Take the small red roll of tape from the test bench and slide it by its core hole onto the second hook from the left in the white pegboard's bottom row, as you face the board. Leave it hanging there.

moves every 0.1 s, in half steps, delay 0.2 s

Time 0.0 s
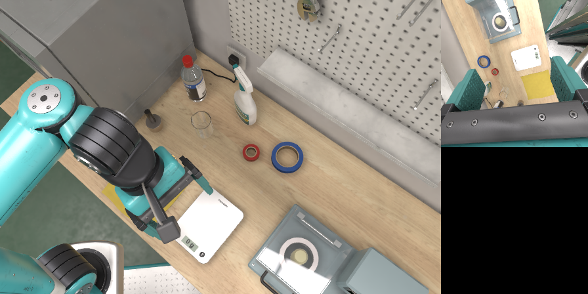C570 R473649277534590474427507432094e404609253

hold
R501504503497498501500
R502512508493494500500
R503526517484488502500
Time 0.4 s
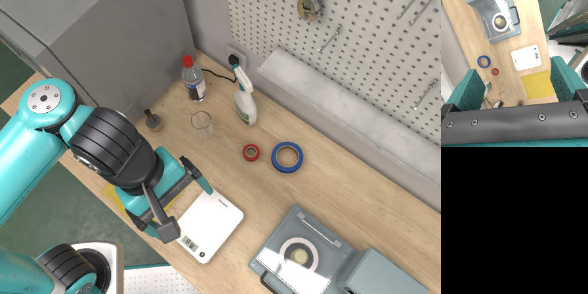C570 R473649277534590474427507432094e404609253

R505540522477482502500
R506552530470476502500
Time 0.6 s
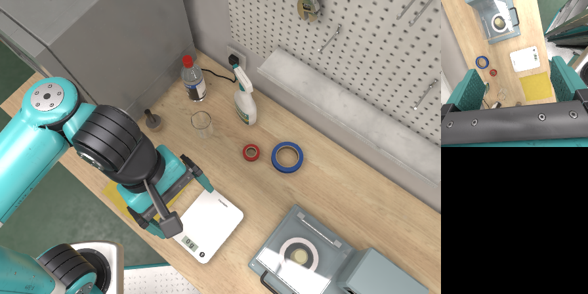C570 R474651278534590471429505430094e404609254

R507558536466470501500
R510562540464466500500
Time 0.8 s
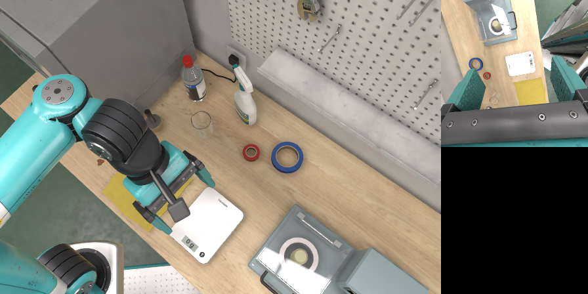C570 R474656281536587465434497425094e406609256

R511564541465464498500
R510564543464462496500
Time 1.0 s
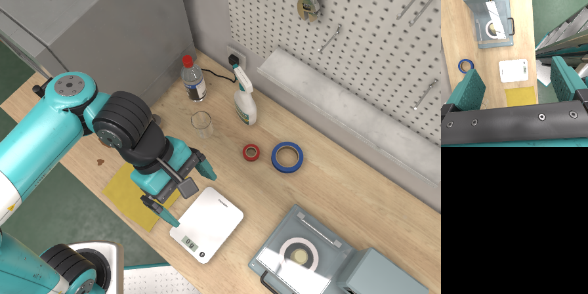C570 R475662285540582459444486419094e408610260

R512564544466460494500
R512564544468460493500
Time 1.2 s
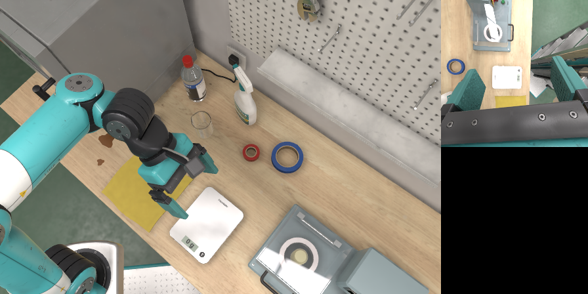C570 R477669289546576454455476414094e409610265

R512564544472460496500
R511570548473456497500
